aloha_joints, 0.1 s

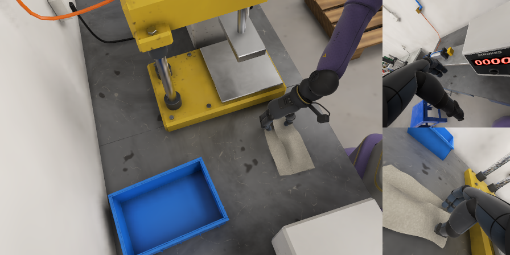R joints -46 23 12 109 -13 -50 77, 157 -483 16, -1 0 -100, 53 -84 -1, 38, tips 16 10 105, 26 64 106, 7 64 106. L joints 44 4 -75 114 6 -112 77, 348 -41 250, 0 0 -100, -100 0 0, 83, tips 17 11 104, 26 -92 107, 7 -92 107. Torso joints 499. Camera 618 -421 868, -35 -30 -89, -48 87 -11
[0.761, 0.065, -1.308, 1.991, 0.112, -1.952, 1.349, 1.00, 0.017, 0.011, 0.104, 0.026, -0.092, 0.107, 0.007, -0.092, 0.107, -0.797, 0.407, 0.205, 1.909, -0.224, -0.870, 1.343, 0.46, 0.016, 0.010, 0.105, 0.026, 0.064, 0.106, 0.007, 0.064, 0.106, 0.499]

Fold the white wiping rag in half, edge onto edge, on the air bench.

[0.761, 0.064, -1.308, 1.991, 0.112, -1.953, 1.349, 1.00, 0.017, 0.011, 0.104, 0.026, -0.092, 0.107, 0.007, -0.092, 0.107, -0.794, 0.404, 0.203, 1.901, -0.227, -0.866, 1.344, 0.00, 0.018, 0.039, 0.099, 0.026, 0.048, 0.101, 0.007, 0.056, 0.104, 0.498]
